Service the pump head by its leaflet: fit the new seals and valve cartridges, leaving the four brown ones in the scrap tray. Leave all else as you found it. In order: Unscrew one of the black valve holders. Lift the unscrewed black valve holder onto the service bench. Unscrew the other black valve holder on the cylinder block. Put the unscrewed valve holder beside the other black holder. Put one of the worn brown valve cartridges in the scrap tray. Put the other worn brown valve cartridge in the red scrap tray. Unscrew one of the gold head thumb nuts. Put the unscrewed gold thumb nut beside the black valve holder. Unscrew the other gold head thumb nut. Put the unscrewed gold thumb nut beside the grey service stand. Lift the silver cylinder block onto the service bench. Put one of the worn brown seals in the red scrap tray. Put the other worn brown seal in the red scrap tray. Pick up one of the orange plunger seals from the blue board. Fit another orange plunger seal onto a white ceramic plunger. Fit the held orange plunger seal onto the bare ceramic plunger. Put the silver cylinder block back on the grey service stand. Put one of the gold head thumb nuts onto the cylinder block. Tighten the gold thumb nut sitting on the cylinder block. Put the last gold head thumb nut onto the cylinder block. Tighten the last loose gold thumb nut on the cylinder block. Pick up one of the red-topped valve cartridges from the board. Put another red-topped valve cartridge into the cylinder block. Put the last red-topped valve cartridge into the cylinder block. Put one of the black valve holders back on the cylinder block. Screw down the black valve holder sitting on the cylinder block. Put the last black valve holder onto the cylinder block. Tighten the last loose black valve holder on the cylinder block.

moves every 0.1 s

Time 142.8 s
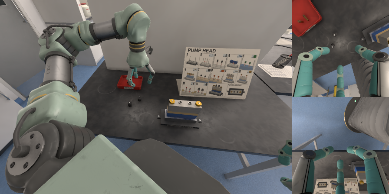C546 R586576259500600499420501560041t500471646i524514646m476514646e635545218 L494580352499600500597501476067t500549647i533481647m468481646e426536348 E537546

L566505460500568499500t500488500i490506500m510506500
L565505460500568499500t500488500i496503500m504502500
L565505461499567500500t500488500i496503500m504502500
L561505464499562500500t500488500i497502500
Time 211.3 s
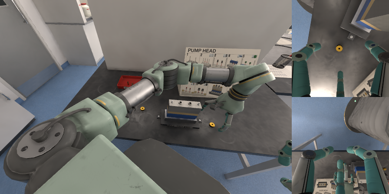C546 R586576259500600500420500560041t500471646i524514646m476514646e635545218 L586608320500600500429500571117t500572646i555468647m445468647e518557334 E537546

L469432505499536500500t500492501
L450447511499537500500t500496500
L435463515499536500500e446476532
L427478517500535500500e439487533
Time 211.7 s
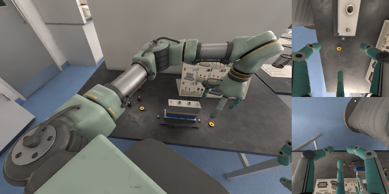C546 R586576259500600500420500560041t500471646i524514646m476514646e634545219 L574589323500600500462500593111t500563646i555468647m445468647e506542342 E537546

L424487517500533501500
L428492515500530501500
L437496512500527501500
L455506507500522501500
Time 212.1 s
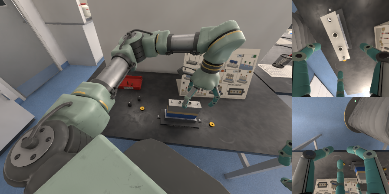C546 R586576259500600500420500560041t500471646i524514646m476514646e635545218 L551586328500600500496500600111t500563646i555468647m445468647e485540351 E537546

L474515503500517501500
L489516501
hold
hold
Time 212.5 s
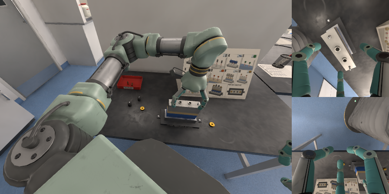C546 R586576259500600500420500560041t500471646i524514646m476514646e635545218 L545590329499600500511500599111t500563646i555468647m445468647e480542353 E537546

L499500499
hold
hold
L499499499504500499500
L500499499508500499500
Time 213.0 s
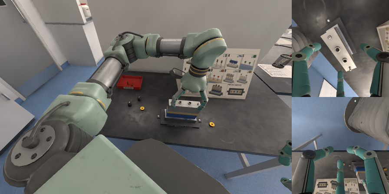C546 R586576259500600500420500560041t500471646i524514646m476514646e635545218 L545591329499600501511499599111t500563646i555468647m445468647e480542353 E537546

L500502498512501498500
L500505498513500498500
L500509498
L499512499506500499500
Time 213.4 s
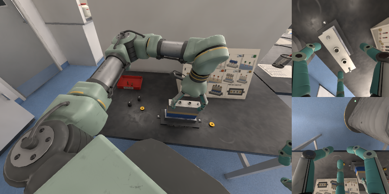C546 R586576259500600500420500560041t500471646i524514646m476514646e635545218 L545592330501599514511486598111t500563646i555468647m445468647e481540352 E537546

L499516500
L499518500
L499517500500500500500
L498514500
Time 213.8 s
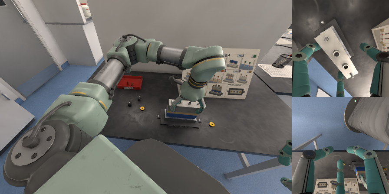C546 R586576259500600500420500560041t500471646i524514646m476514646e635545218 L545598330501599516511484598111t500563646i555468647m445468647e482544352 E537546

L499510499
L499507499
L500504499
hold
